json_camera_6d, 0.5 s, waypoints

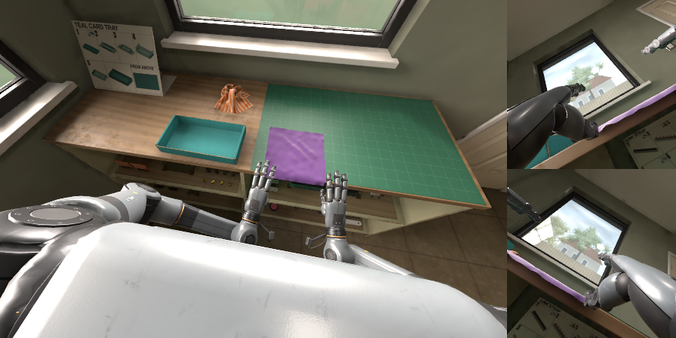R 269 85 651, 0 -60 80, 6 -80 -60, 83, tips 19 44 120, 33 141 100, 6 146 108, -21 139 103. L 58 54 669, 34 -54 77, -7 80 59, 81, tips 19 -44 120, 33 -138 102, 6 -147 107, -21 -139 102. Base. Head 10 60. Camera 1418, 0 -50 -87
{"right": {"position": [0.269, 0.085, 0.651], "rotation": [-0.998, -0.051, -0.037, 0.063, -0.801, -0.595], "gripper": 0.083, "thumb": [0.019, 0.044, 0.120], "index": [0.033, 0.141, 0.100], "middle": [0.006, 0.146, 0.108], "ring": [-0.021, 0.139, 0.103]}, "left": {"position": [0.058, 0.054, 0.669], "rotation": [0.937, 0.254, -0.239, -0.066, 0.803, 0.593], "gripper": 0.081, "thumb": [0.019, -0.044, 0.120], "index": [0.033, -0.138, 0.102], "middle": [0.006, -0.147, 0.107], "ring": [-0.021, -0.139, 0.102]}, "base": [0.000, 0.000, 0.000], "head": [0.175, 1.048]}

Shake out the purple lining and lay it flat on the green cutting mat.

{"right": {"position": [0.270, 0.095, 0.673], "rotation": [-0.999, -0.043, -0.033, 0.054, -0.764, -0.642], "gripper": 0.083, "thumb": [0.019, 0.044, 0.120], "index": [0.033, 0.141, 0.100], "middle": [0.006, 0.146, 0.107], "ring": [-0.021, 0.139, 0.102]}, "left": {"position": [0.058, 0.065, 0.693], "rotation": [0.938, 0.265, -0.224, -0.062, 0.764, 0.642], "gripper": 0.082, "thumb": [0.019, -0.044, 0.120], "index": [0.032, -0.138, 0.102], "middle": [0.006, -0.147, 0.107], "ring": [-0.021, -0.139, 0.103]}, "base": [0.000, 0.000, -0.001], "head": [0.172, 1.046]}
